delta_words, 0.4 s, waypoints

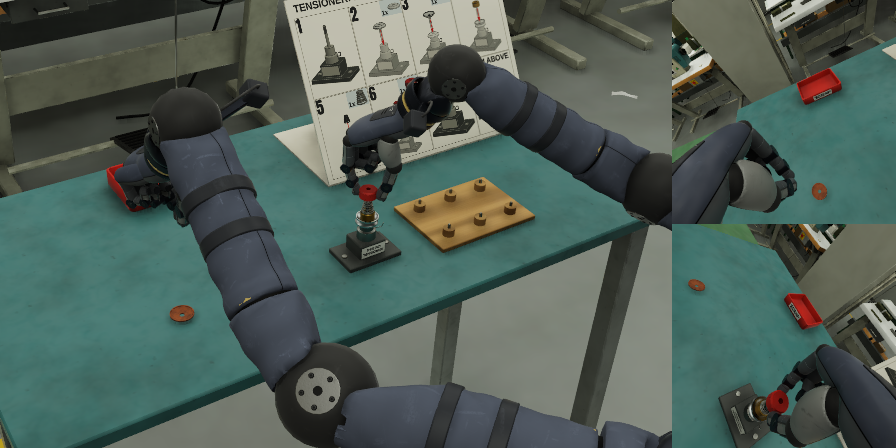R 65 739 1130, 0 100 0, -92 0 39, 11, tips 15 28 125, 16 64 126, 7 44 71, -9 41 64, -21 41 57. L -175 669 960, 12 98 12, 67 1 -74, 0, tips 15 -40 124, 17 -51 125, 7 -44 68, -10 -41 61, -22 -40 55. Base. Camera 852, 1 58 82, 100 -3 0

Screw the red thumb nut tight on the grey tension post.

R near 1 open 7t499495500i501505500m500500500r500500500l500500500 L right 0 open 1t501496499i501504499m500500500r500500501l500500500 B500500500
